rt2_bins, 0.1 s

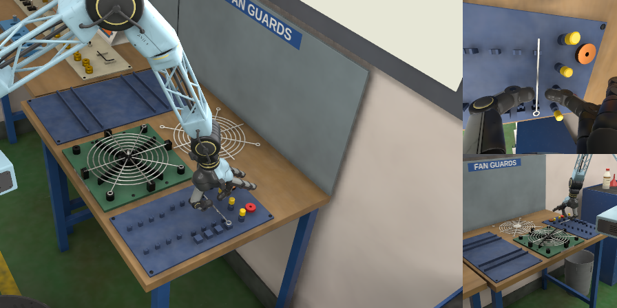R 680 -303 38, 21 -3 -98, 97 -12 21, 17, tips 0 -21 157, 30 124 157, 0 19 160, -30 123 159. Camera -142 -1101 1164, 57 53 -63, 74 -67 11

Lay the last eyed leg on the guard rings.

0 128 128 126 128 128 128 226 128 128 128 128 128 128 128 128 128 128 128 128
